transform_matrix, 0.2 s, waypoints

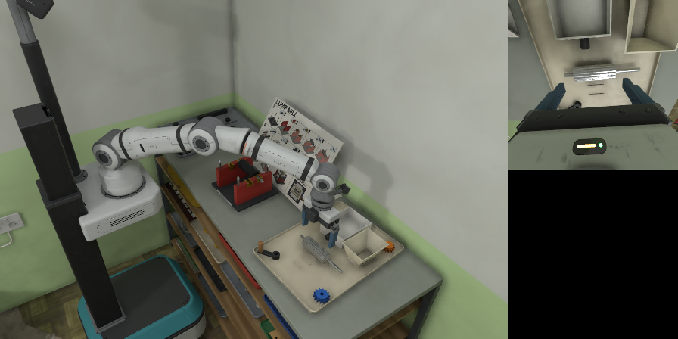R 485 -611 101, 0 1 -100, 4 -100 -1, 110. Base. Camera -183 -1237 1018, 45 66 -60, 83 -56 0
matrix: 0.999 0.036 0.003 0.485 0.036 -0.999 0.007 -0.611 0.003 -0.007 -1.000 0.101; gripper: 0.110
base: 0.000 0.000 0.000

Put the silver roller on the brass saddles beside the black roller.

matrix: 0.999 0.036 0.004 0.485 0.036 -0.999 0.001 -0.615 0.005 -0.001 -1.000 0.092
